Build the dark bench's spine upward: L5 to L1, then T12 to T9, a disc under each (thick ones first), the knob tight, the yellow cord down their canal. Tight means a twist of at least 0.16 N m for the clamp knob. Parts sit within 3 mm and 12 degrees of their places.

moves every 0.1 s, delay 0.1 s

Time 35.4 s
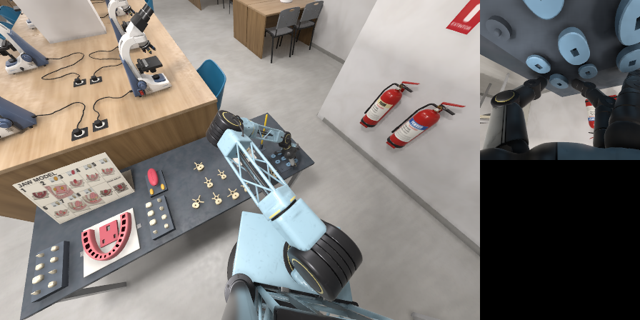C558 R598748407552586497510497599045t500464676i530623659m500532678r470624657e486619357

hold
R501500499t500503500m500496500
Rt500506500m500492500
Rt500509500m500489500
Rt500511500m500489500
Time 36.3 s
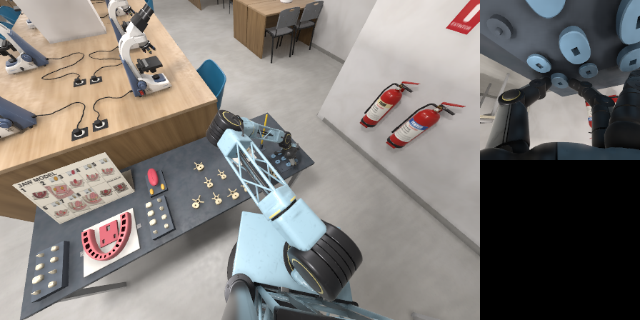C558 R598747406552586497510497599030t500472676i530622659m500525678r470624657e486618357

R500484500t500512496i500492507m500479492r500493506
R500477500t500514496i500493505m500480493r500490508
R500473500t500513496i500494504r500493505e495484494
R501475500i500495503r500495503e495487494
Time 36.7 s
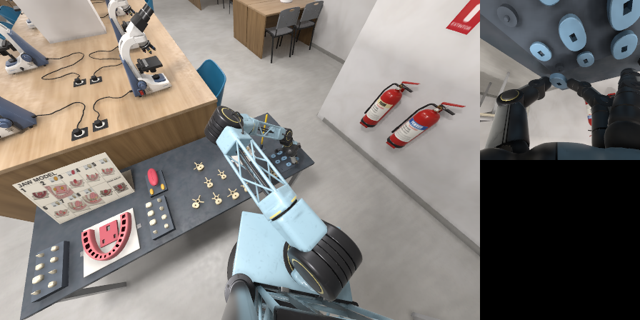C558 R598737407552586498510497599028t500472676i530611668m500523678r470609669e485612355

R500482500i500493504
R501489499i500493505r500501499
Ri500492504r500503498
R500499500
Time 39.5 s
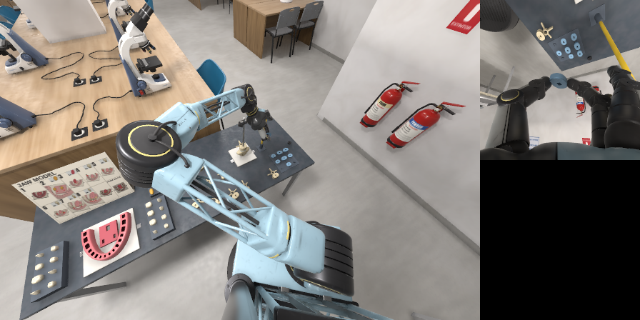C558 R532665402551586502501497600028t500472676i530595676m500523678r470604673e451578299

R465469527e501502504
R463475527e501504507
R461481526e501506510
R462488523e500509510
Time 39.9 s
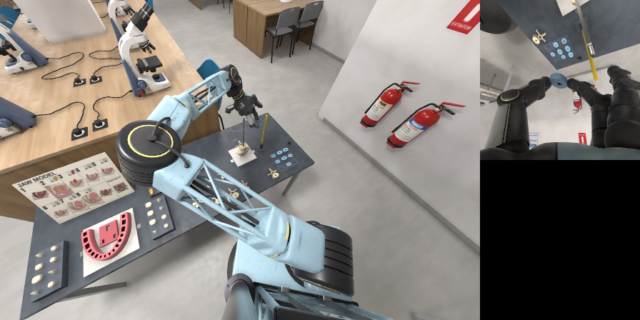C558 R517655412552586502501497600028t500472676i530595676m500523678r470604673e451579301

R466495519e499510509
R475499513e500507507
R484500509e500505505
R491500505
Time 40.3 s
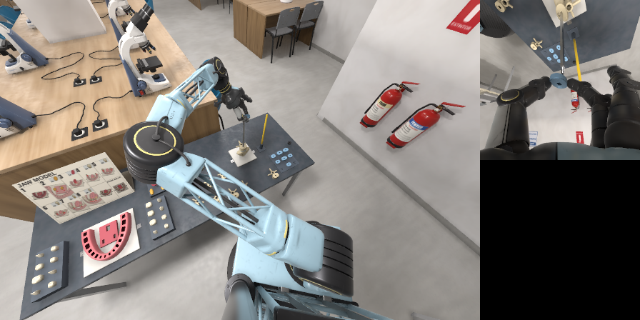C558 R505654419552586502501497600028t500472676i530595676m500523678r470604673e451583304

R495500503
R497501501
hold
hold
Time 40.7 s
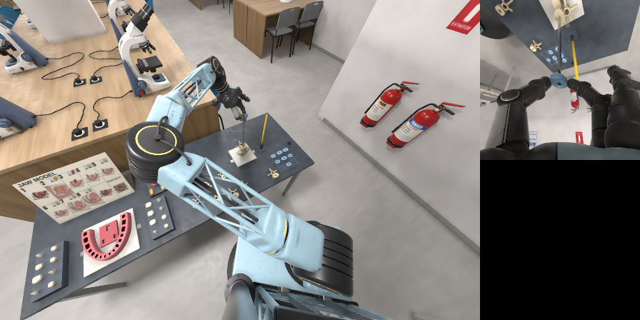C558 R504654419551586502501497600028t500472676i530595676m500523678r470604673e451583304

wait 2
R501500500500499500500
R502500501500498500500
R502501500500498500500
R501503500
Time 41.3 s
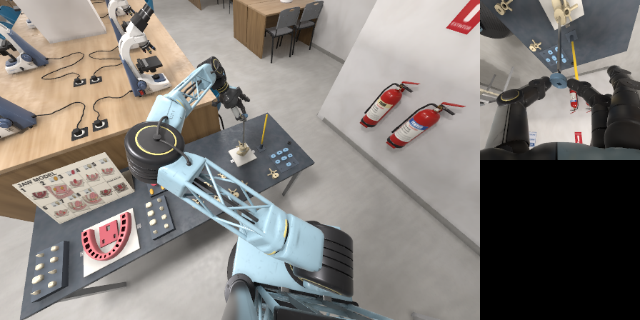C558 R505655419551586503499497600028t500472676i530595676m500523678r470604673e451583304

R500506499
R501508499
R501508500
R500509500
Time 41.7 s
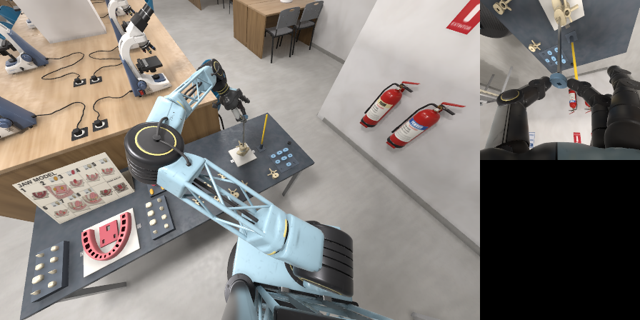C558 R505658419551586503499497600027t500472676i530595676m500523678r470604673e451584304

R500509500
R500508500
R500505500
R501503500
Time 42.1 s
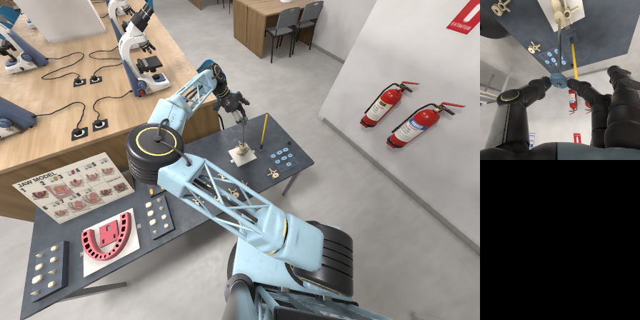C558 R504661419552586503499497600027t500472676i530595676m500523678r470604673e450585304

hold
hold
R500499500
hold
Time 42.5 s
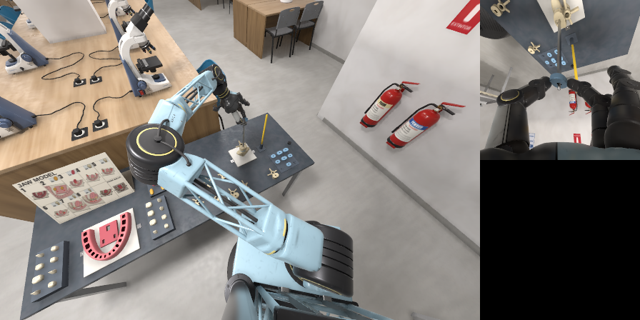C558 R505661419551586503499497600027t500472676i530595676m500523678r470604673e450585304

R500501500
R501506500e498506501
R501512500e497510502
R501521500
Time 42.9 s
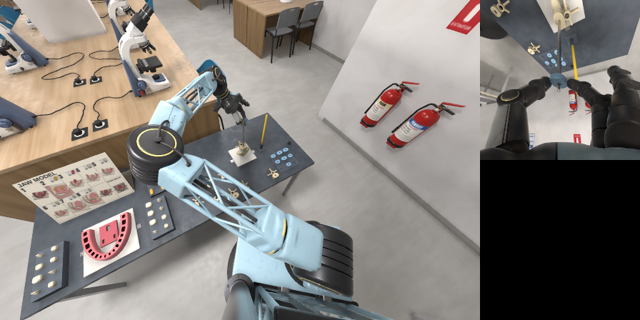C558 R505665419551586503499497600027t500472676i530595676m500523678r470604673e450587305

R501529499
R500534499
R500537499e495520505
R501538500500500500500e495523505
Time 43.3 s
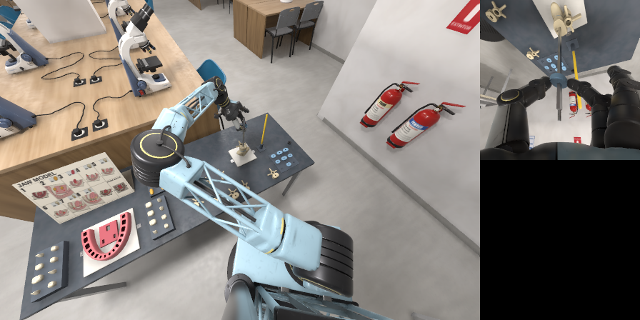C558 R505680419552586503499497600027t500473675i530595676m500523678r470604673e448594306

R500539499e496522506
R500539500e497520506
R500538500e498519507
R500539501e498521506
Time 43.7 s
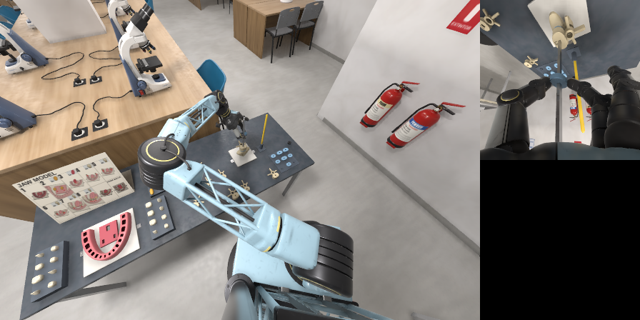C558 R505697419552585502499498600027t500473675i530595676m500523678r470604673e447603309

R499538501e498522506
R499539500e499522507
R500537500e499521505
R501531500t500511496i500499500m500484495
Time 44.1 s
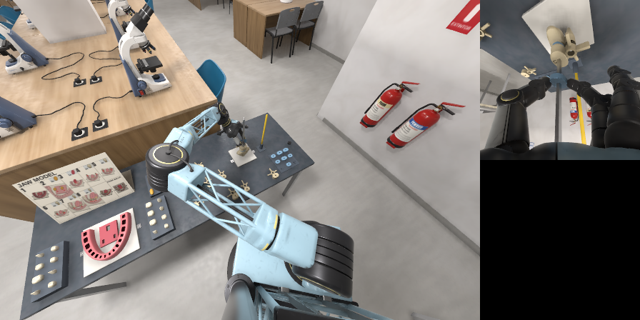C558 R504714419552585502499498600027t500472675i530595676m500523678r470604673e446613311

R501522500
R500513500t500512496m500483494
R500508500t500507498m500489497
Rt500505499m500492498
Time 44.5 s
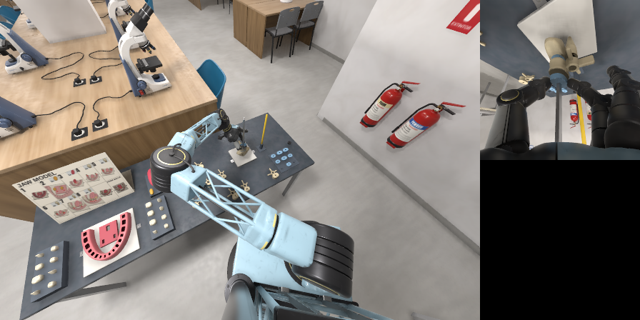C558 R505719419552586503499498600028t500473675i530594677m500523678r470604673e446617313

Rt500507498m500490497
R500500501t500505498m500491497
hold
Rt500507498
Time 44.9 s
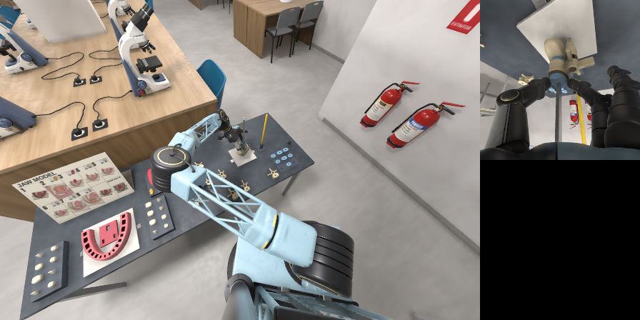C558 R505719419552586503499497600028t500472675i530594676m500523678r470605673e446617313

Rt500509498i500501500m500489497
Rt500507498m500491497r500503498
Rt500502499i500499500m500497499r500501499
Rt500499500i500499500m500501500r500501500
hold
Rt500499500m500501500r500502499
Rt500499500m500501500
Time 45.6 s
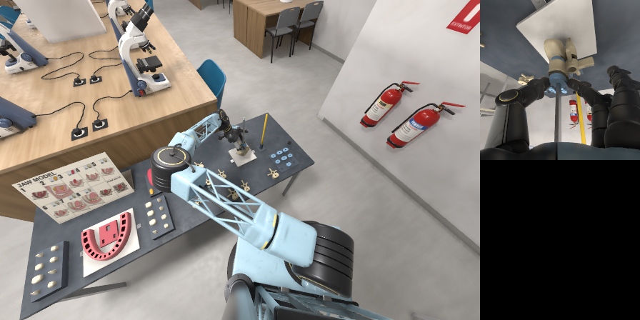C558 R504719419552586503499497600031t500470676i530594676m500524678r470604673e446617313

Rt500497500i500502499m500504500r500501500
Rt500492500i500512494m500509500r500507495
Rt500489500i500517491m500512500r500509494
Ri500517490m500510500r500515489
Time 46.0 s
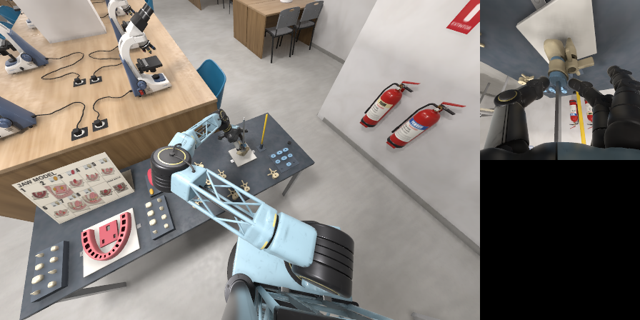C558 R504719419552586503499497600041t500465676i530600673m500530678r470606671e446617313

Rt500495500i500516490
Rt500500501i500513491m500502500r500507495
R495496500t500498500i500510492m500503500r500505495
R489492499500501500500t500496500i500505495m500505500r500505495
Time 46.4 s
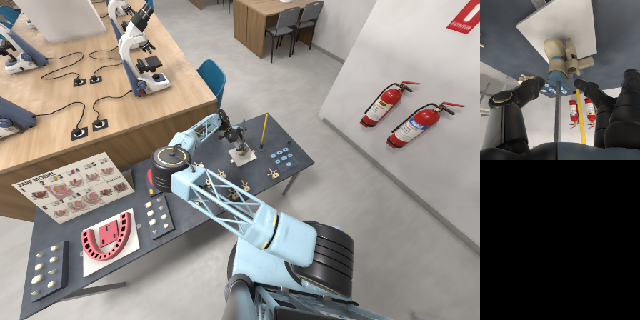C558 R504719419552586503499497600055t500459676i530621661m500538678r470619662e446616312

R479490497500503500500i500504496r500506495
R470492494500505500500i500503497e495503491
R462500490500509500500i500503497e495512494
R456508487499512500500e496517495
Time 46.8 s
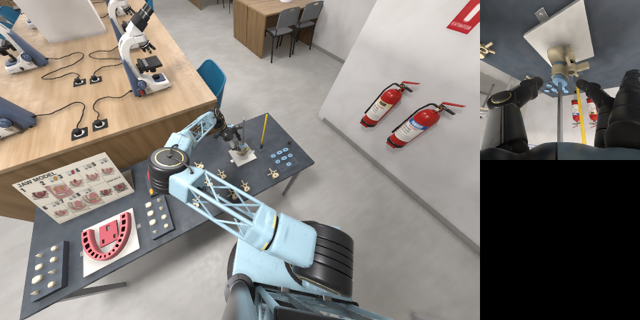C558 R491716417552586499507497600063t500455676i530619662m500542678r470625657e444618309

R455513485499513500500i500503497
R455514483500514500500i500503497
R455516482500513500500i500503497
R456516482499513501500e500515500
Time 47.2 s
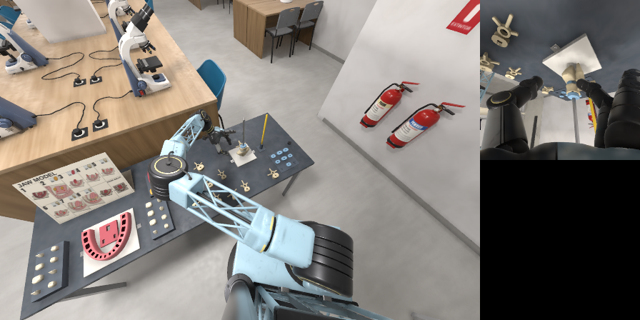C558 R471722409551585489526497596064t500455676i530616664m500542678r470625657e443625308

R457517482499513501500i500505496
R458517483499513501500
R457517483500513501500i500505496
R457516484500513501500i500505496
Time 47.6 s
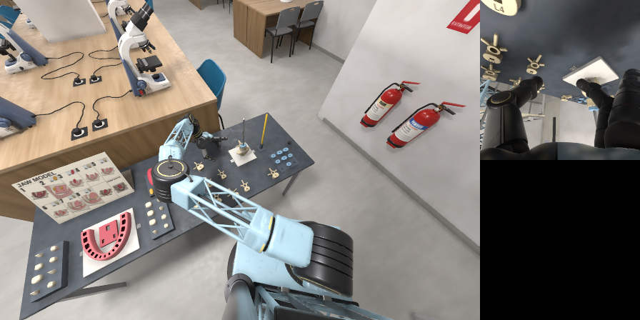C558 R455728402549585480542497591064t500455676i530620662m500542678r470625657e444631309

R456514484499513501500i500504496e506515510
R458513485499513501500e507516512
R464513486499511501500i500504496e507513511
R472510488500509501500e505508509
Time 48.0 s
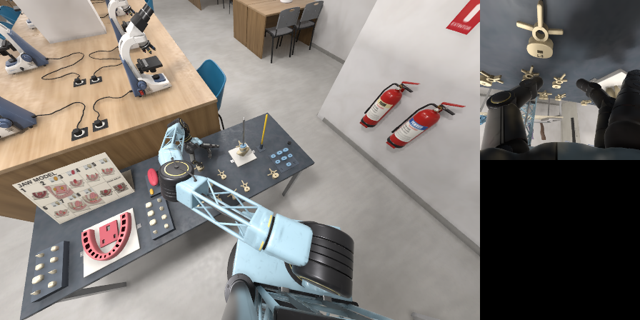C558 R435735394544585471559497580064t500455676i530620661m500542678r470625657e446637313

R482507492500506501500e503507506
R490505496500504502500
R496504499
hold
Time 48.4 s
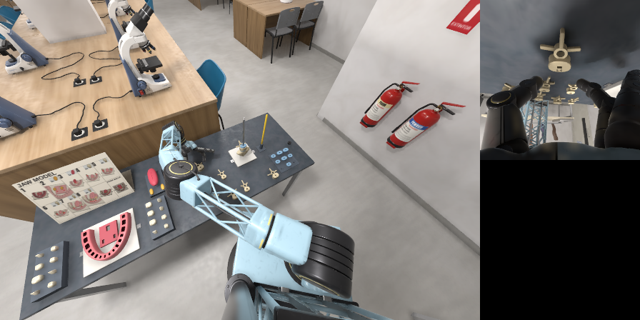C558 R429737392541586469564497576064t500455676i530621660m500542678r470625657e447639315

hold
hold
hold
R501507500
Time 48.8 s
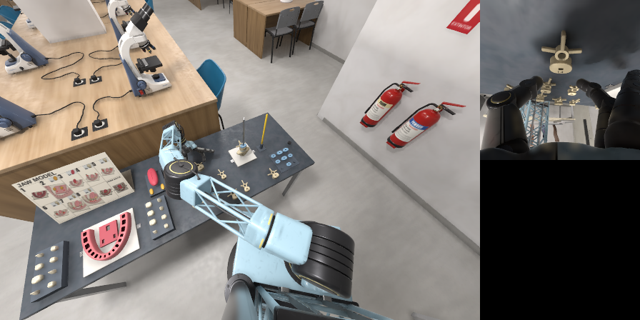C558 R429737392541586469564497576064t500455676i530621660m500542678r470625657e447639315

R501516501499501500500
R501521501
R501521501
R500515500
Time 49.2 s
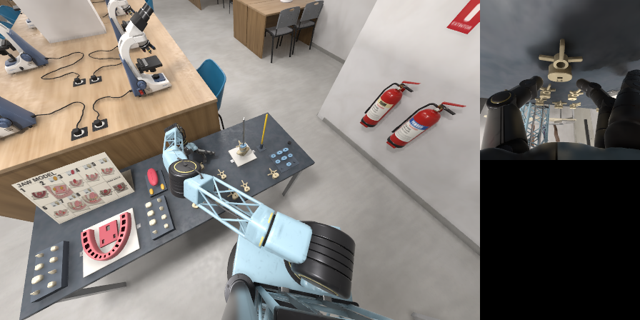C558 R429746392541585467565498576064t500455676i530621660m500542678r470625657e450645318

R501509501
R500504501
R500501500
hold
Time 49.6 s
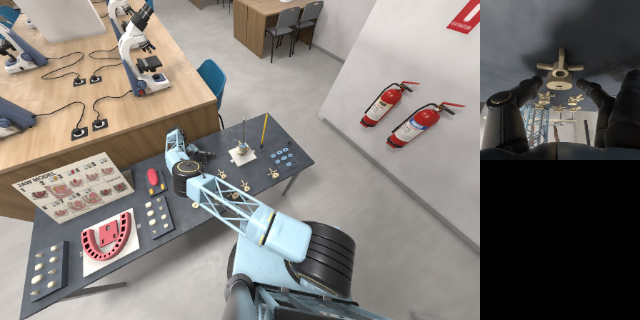C558 R429748393541585467565498576064t500455676i530621660m500542678r470625657e450646319

hold
hold
R500501500t500503500i500503497m500496500
Rt500507500m500493500
Rt500510500m500490500
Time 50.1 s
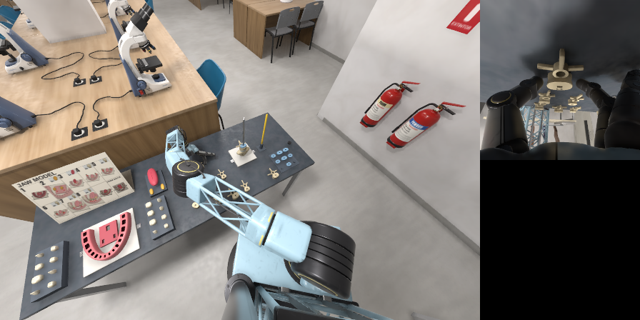C558 R429748393541585467565498576059t500457676i530621661m500539678r470625657e450646319

Rt500512500i500504496m500489500
Rt500503500i500504496m500496499r500499500
Rt500506498i500502498m500489497r500497503
R501497500t500510497i500498501m500481494r500494505
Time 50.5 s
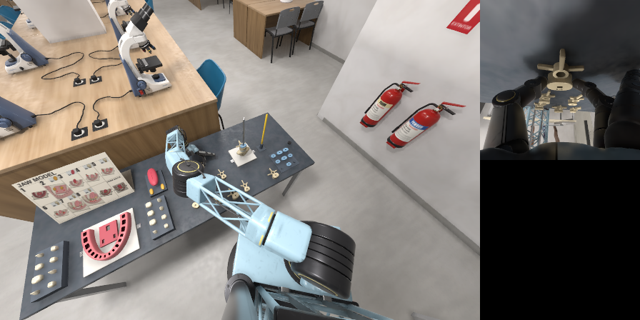C558 R429748393541585467565498576045t500464676i530619662m500532678r470624658e450646319

R501492500t500513497i500495504m500479494r500493506
R500484499t500514497i500494505m500479494r500490508
R500478498i500496503r500492506e493489491
R500474499i500497502e494485491
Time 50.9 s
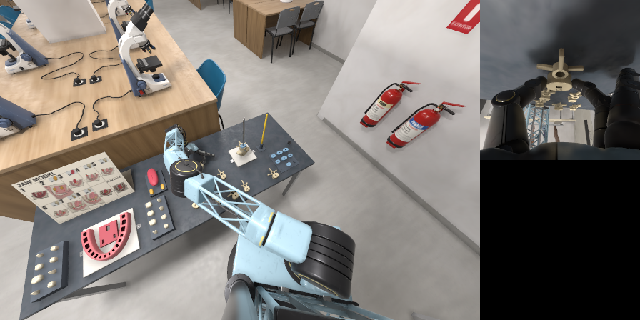C558 R429742392540586467565498576044t500465676i530611668m500531678r470611668e448642317

R500475500i500497502r500498501e496484494
R500481501
R500488501i500498501
Ri500498501r500502498
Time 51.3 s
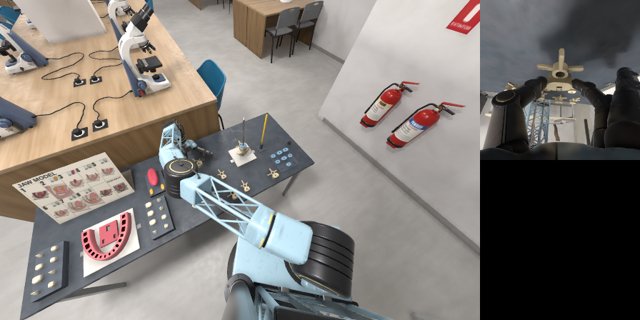C558 R429734393540586468565498576044t500465676i530608670m500531678r470604673e447637315

R501498500i500497501
Ri500496502
Ri500495503
Ri500494503
hold
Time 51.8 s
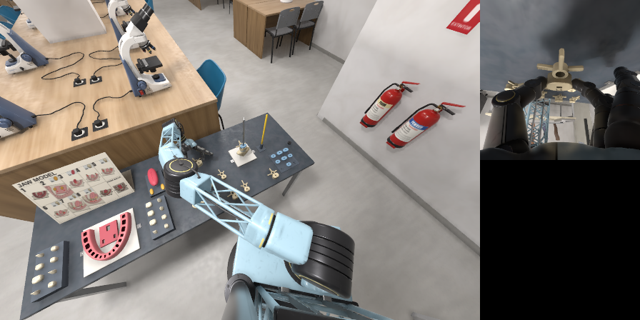C558 R429734393541585467565498576044t500465676i530603673m500531678r470602674e447637316

R501498501
R506491504i500496501
R511483507500501500500
R517473511i500497501
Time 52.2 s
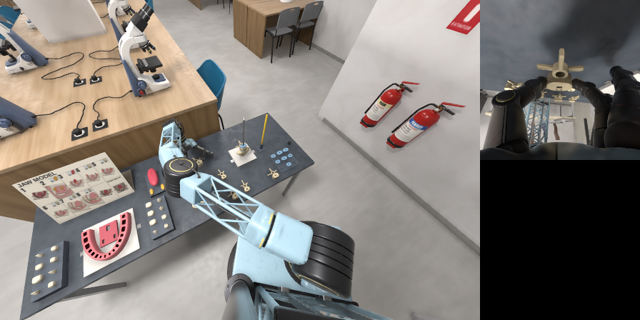C558 R432730394540585467566498575044t500465676i530596675m500531678r470602674e447635316

R522466514500501500500e501480502
R526461515500501499500e502478503
R527459515500501499500e503477506
R527459517500502500500e505479508
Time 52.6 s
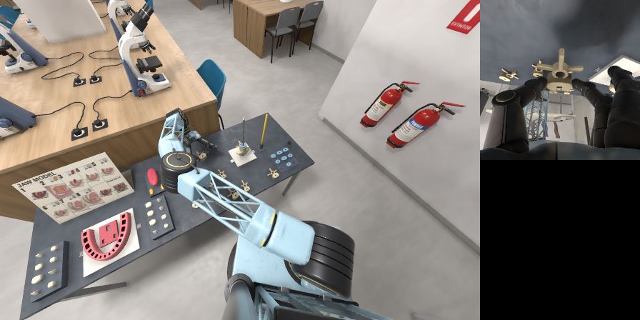C558 R440717400540585467567498575044t500465676i530595676m500531678r470602674e448624317

R528461517e507478510
R530461517499501499500e509479511
R530460516499502499500e510480512
R530460517500503499500e511480512
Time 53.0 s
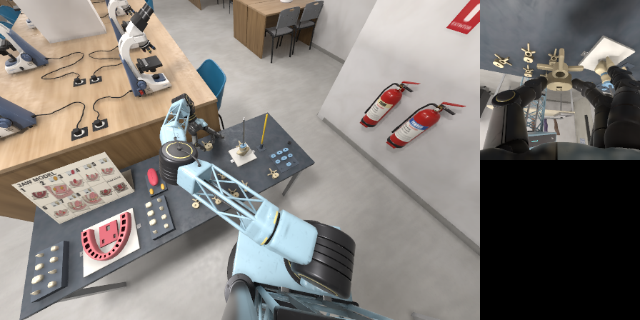C558 R454697408539585465569498572044t500465676i530595676m500531678r470602674e451615321

R530461517500503499500e512481512
R531460516499503500500e514480514
R531459516499503500500e515481514
R532459517500504500500
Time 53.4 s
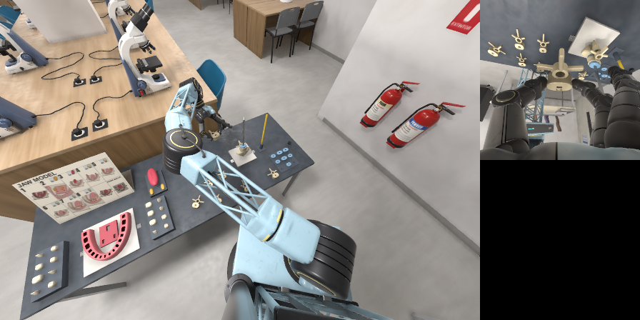C558 R466682414537585463572499569044t500465676i530595676m500531678r470602674e457606327

R532460516500505500500e521474517
R533460514500505500500e523469516
R534460511500506500500e522472514
R534462509500507500500e524472514
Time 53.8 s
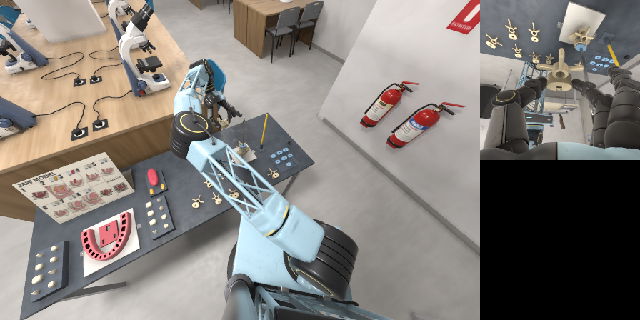C558 R479665421534586461577499564044t500465676i530595676m500531678r470602674e466594334

R534465507500508500500e525470512
R538470504501508500500
R540478499501509500500
R532491495501507500500
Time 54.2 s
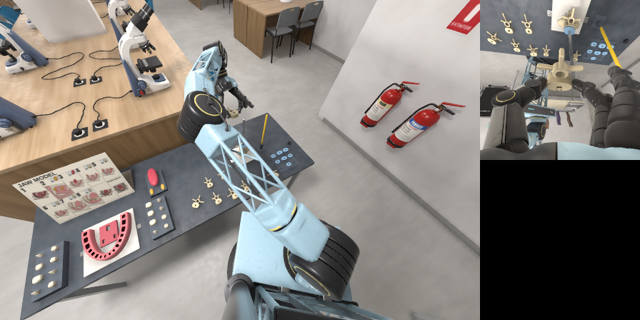C558 R497650423528586458585499553044t500465676i530595676m500531678r470602674e475583337

R524500494500504500500
R513504494500502500500
R506504496
hold
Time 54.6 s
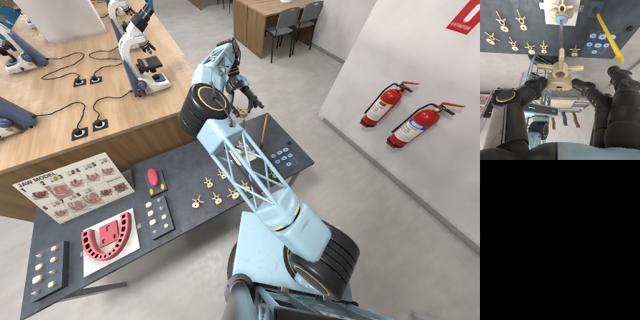C558 R504651421525587457587499549044t500465676i530595676m500531678r470602674e476580336

R501500500
hold
hold
hold
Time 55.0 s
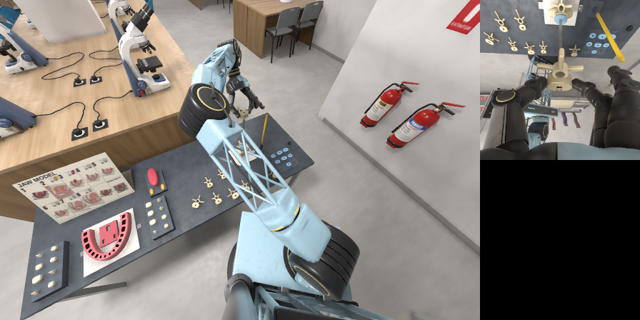C558 R504651421526587457587498549044t500465676i530595676m500531678r470602674e476580336

R501501499
R502503498
R501505499
R500506500
R500507500e497506500
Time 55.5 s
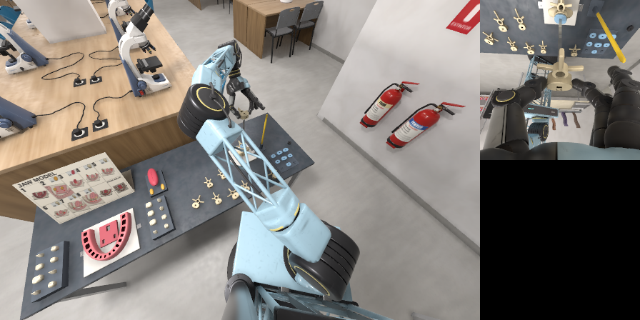C558 R505653421526587457587499549044t500465676i530595676m500531678r470602674e475581336

R501508500
R500508499
R500507499
R500507500
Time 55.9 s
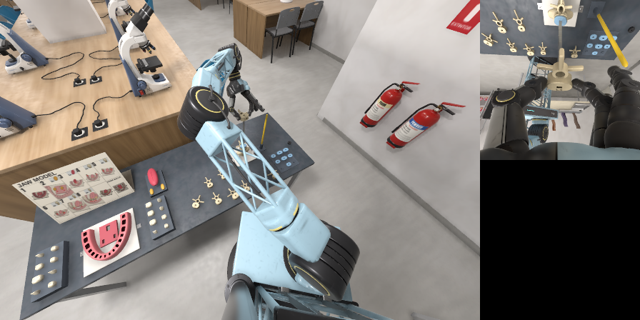C558 R505656420526586457587499549044t500465676i530595676m500531678r470602674e474583336

R500507500
R501505500
hold
R500500500
